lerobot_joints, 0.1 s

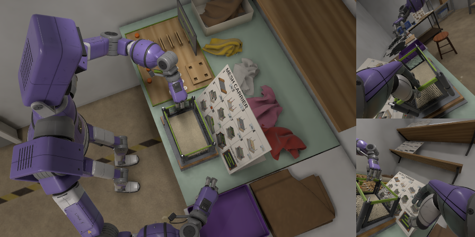R joints 43 52 -24 77 120 -58 -62, 516 -260 235, 14 53 -84, 60 63 50, 34, tips 15 23 124, 24 71 125, 6 71 125, -10 40 66. L joints 40 41 -32 104 72 -69 -41, 434 132 163, 4 -5 -100, -31 95 -6, 0, tips 15 -41 124, 24 -55 126, 7 -55 125, -10 -43 56. Torso joints 504. Base. Camera 454 -413 1414, -2 35 -94, 100 -8 -5
{"right_j1.pos": 42.8, "right_j2.pos": 52.2, "right_j3.pos": -24.5, "right_j4.pos": 76.5, "right_j5.pos": 120.5, "right_j6.pos": -58.4, "right_j7.pos": -61.9, "right_grip.pos": 35, "right_thumb_x.pos": 15.2, "right_thumb_y.pos": 22.6, "right_thumb_z.pos": 124.0, "right_index_x.pos": 23.6, "right_index_y.pos": 71.0, "right_index_z.pos": 125.3, "right_middle_x.pos": 6.1, "right_middle_y.pos": 71.3, "right_middle_z.pos": 125.3, "right_ring_x.pos": -10.1, "right_ring_y.pos": 40.3, "right_ring_z.pos": 65.9, "left_j1.pos": 40.1, "left_j2.pos": 41.3, "left_j3.pos": -32.0, "left_j4.pos": 104.0, "left_j5.pos": 72.2, "left_j6.pos": -68.8, "left_j7.pos": -40.5, "left_grip.pos": 0, "left_thumb_x.pos": 15.5, "left_thumb_y.pos": -41.5, "left_thumb_z.pos": 124.1, "left_index_x.pos": 24.2, "left_index_y.pos": -54.5, "left_index_z.pos": 125.7, "left_middle_x.pos": 6.6, "left_middle_y.pos": -55.0, "left_middle_z.pos": 125.0, "left_ring_x.pos": -9.8, "left_ring_y.pos": -43.1, "left_ring_z.pos": 55.8, "t1.pos": 503.6, "forward.pos": 0.0, "left.pos": 0.0, "turn_left.pos": 0.0}

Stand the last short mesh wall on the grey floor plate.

{"right_j1.pos": 42.9, "right_j2.pos": 52.1, "right_j3.pos": -24.5, "right_j4.pos": 76.5, "right_j5.pos": 120.5, "right_j6.pos": -58.4, "right_j7.pos": -62.0, "right_grip.pos": 35, "right_thumb_x.pos": 15.3, "right_thumb_y.pos": 21.7, "right_thumb_z.pos": 124.2, "right_index_x.pos": 23.7, "right_index_y.pos": 70.7, "right_index_z.pos": 125.3, "right_middle_x.pos": 6.3, "right_middle_y.pos": 70.9, "right_middle_z.pos": 125.3, "right_ring_x.pos": -10.1, "right_ring_y.pos": 40.0, "right_ring_z.pos": 66.2, "left_j1.pos": 39.7, "left_j2.pos": 41.1, "left_j3.pos": -32.2, "left_j4.pos": 103.5, "left_j5.pos": 72.0, "left_j6.pos": -68.3, "left_j7.pos": -41.1, "left_grip.pos": 0, "left_thumb_x.pos": 16.6, "left_thumb_y.pos": -46.9, "left_thumb_z.pos": 122.1, "left_index_x.pos": 23.4, "left_index_y.pos": -51.5, "left_index_z.pos": 124.7, "left_middle_x.pos": 6.0, "left_middle_y.pos": -52.0, "left_middle_z.pos": 124.0, "left_ring_x.pos": -9.8, "left_ring_y.pos": -43.1, "left_ring_z.pos": 55.7, "t1.pos": 503.7, "forward.pos": -0.2, "left.pos": -0.1, "turn_left.pos": 0.0}
